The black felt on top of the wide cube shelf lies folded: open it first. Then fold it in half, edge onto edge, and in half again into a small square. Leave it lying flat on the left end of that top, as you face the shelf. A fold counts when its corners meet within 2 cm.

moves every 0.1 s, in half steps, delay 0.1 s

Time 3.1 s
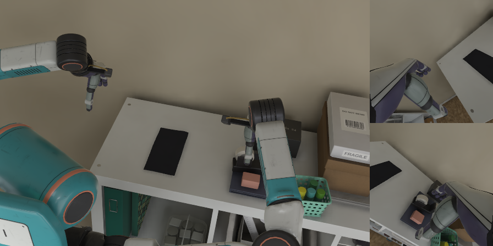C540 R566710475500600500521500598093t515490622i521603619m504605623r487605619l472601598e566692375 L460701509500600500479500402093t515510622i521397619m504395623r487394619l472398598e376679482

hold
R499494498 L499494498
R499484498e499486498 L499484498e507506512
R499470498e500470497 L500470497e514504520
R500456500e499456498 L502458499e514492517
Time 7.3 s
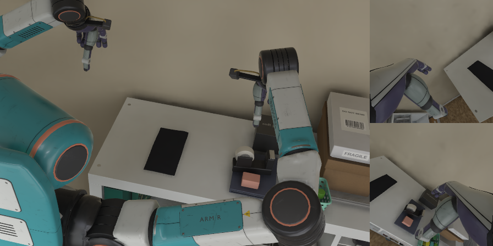C540 R566678475500600500520500598093t515490622i523603619m506605623r491531579l482532571e565658374 L460668510500600500479500402093t515510622i524397619m506395623r491468583l481467575e386665489

R469524510500478500500t500510500i500492503m500490500 L508524501502520496500t500490500i500508503m500510500e466500497
R457534517500470500500t500511500i500490503m500489500 L511532501503528495500t500489500i500510503m500511500e460512499
R451542520500466500500t500511500i500490502m500489500 L515540503504532492500t500489500i500511502m500511500e463524502
R448544519501464502500t500511500i500489501m500489500 L517542504505534491500t500489500i500511501m500511500e467534504
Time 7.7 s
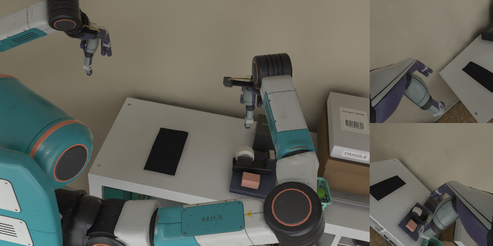C540 R558684478500600500502500600077t515501622i523594622m506594623r491531579l482532571e566660376 L463674510504600502463503407077t515499622i524406622m506407623r491469579l482468571e380667489

R450542518501462502500t500510500i500489501m500489500 L515542503505534491500t500490500i500511501m500511500e474544506
R450542518501464502500t500508500i500494500m500495500 L515540503505534491500t500492500i500511500m500511500
R447542518501464502500i500496500m500496500 L515540503504534492500t500494500i500511500m500511500
R447542518501464502500t500504500i500495500m500495499r500500498l501500499 L515540503504534492500t500495500i500511500m500511500e487560506
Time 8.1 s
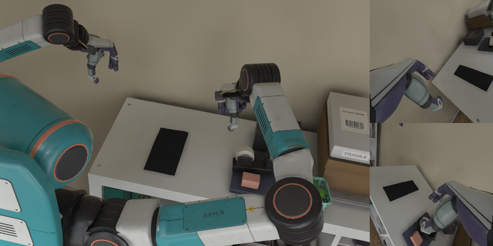C540 R547694482500600500475500597055t515513622i523582623m506583623r491531579l482532571e567662380 L467684511511599504441510420052t515487622i524420623m506420623r491469579l482468570e374676490

R450542518500464500500t500494500i500499500m500499500r500500499l501500500 L515540503505532491500t500494500i500510500m500511500e488564505
R450542518500464500500t500497500m500499500 L517542504505532491500t500493500i500511500m500511500e486554502
R450542518501462502500t500501500l500500501 L517542504506534492500t500492500i500506500m500505500e489548499
R450542518501462502500t501517498i500492500m500492499r500499498l501500499 L515542503505534493500t500492500i500506500m500506500e490546498
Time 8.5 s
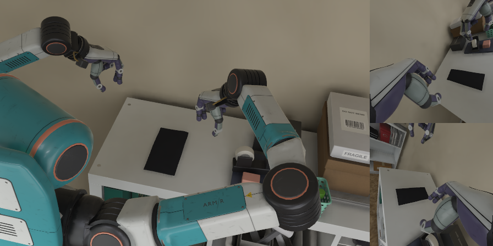C540 R536703487500600500449500586054t515511622i523580623m506581623r491531578l482532570e567660387 L470693512518598504423517438031t515480622i524433623m506434623r491469579l482468570e371688491

R450540518501464502500t500501500i501500500m501500500r500500499l500500501 L515538503504534492500t500491500i500504500
R450542518501464502500t500499500m500502500r500500499 L515540503505534491500
R450544518501464502500i500504500r500500501l500500501 L515544503505532491500t500495500
R448542519501464502500 L517540504504532492500t500498499i499501499m500501499
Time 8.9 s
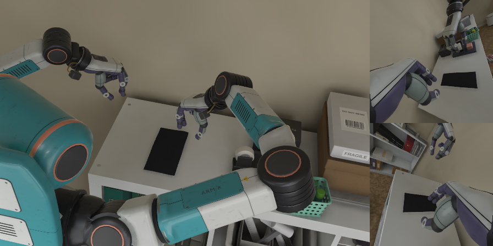C540 R525713491500600500427500568049t515516622i524580623m506580623r491531578l481532571e566659397 L474702512525597503411524460018t515471622i524438623m506438623r491469579l482468570e369698490

R450542518500464500500 L518540503504534492500t500492497i499504499m500504498r500500498l501500499
R450542518500464500500 L518542503506534492500t499497500i500499500m501500500r500500499l501500500
R450542518501464502500r500500499 L517542504506534492500t500494498i500500501m500502499r500500499
R449542517501464502500 L517540504504534492500t501489496i499504499m500505498r500501496l501501497
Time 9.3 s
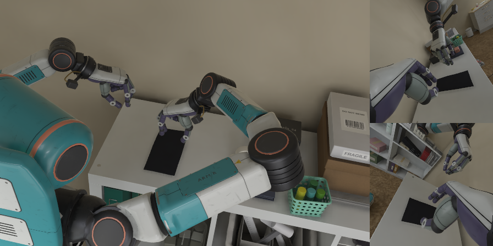C540 R514722495500600500411500545050t515515622i524580623m506581623r491531579l481532571e563660410 L478711513530595499406530485011t515466621i523440622m506440622r491469578l482468570e371707490

R454550517501466502500 L517540504504534492500t502482492i498510497m499510496
R463566515500472500500 L517542504506534492500t502488495i499507498m500507497r500501496l502501496
R474574509500482500500 L515550503505530493500t499510505i501495502m500494503r500499502l500499502
R487566503 L514564501503524495500
